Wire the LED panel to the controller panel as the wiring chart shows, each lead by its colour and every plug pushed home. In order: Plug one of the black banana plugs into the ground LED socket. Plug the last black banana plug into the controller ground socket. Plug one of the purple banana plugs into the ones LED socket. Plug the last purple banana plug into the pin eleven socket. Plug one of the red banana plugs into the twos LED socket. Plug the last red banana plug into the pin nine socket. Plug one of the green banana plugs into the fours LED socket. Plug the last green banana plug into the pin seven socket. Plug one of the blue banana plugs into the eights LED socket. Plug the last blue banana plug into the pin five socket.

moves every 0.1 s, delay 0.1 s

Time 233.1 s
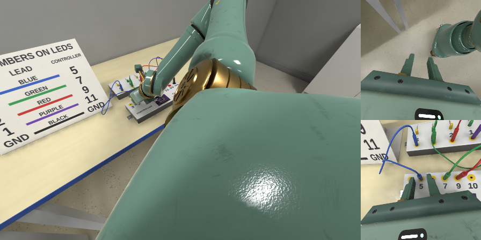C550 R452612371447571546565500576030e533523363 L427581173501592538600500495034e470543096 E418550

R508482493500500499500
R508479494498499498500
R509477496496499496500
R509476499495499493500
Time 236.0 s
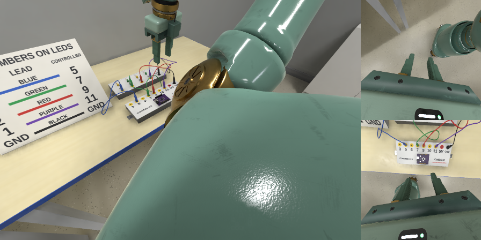C550 R486562366486599510556499583050e559490332 L427581173501592538600500495034e470543096 E418550

R500500500500500500540 L501500500500500500540
R500500500500500500528 L501499500500500500540
L500499500500500500535
hold
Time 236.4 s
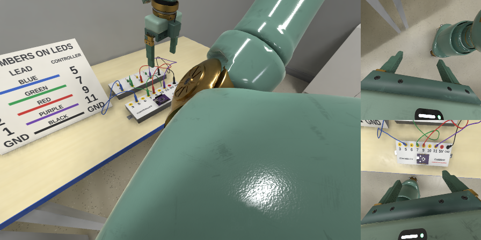C550 R486562366486599510556499583110e559491332 L428581174501592538600500495104e470543096 E418550

hold
hold
hold
hold
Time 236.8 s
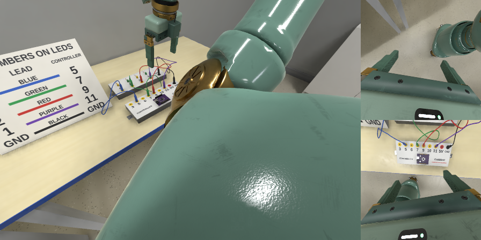C550 R486562366486599510556499583110e559491332 L427581174501592538600500495110e469543096 E418550

hold
hold
hold
hold
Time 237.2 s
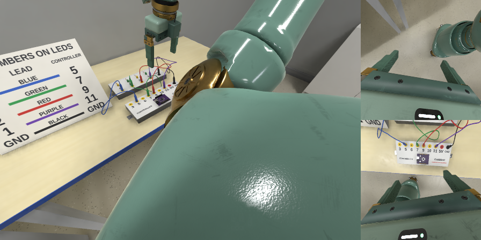C550 R486562366486599510556499583110e559491332 L427581174501592538600500495110e469543096 E418550

done
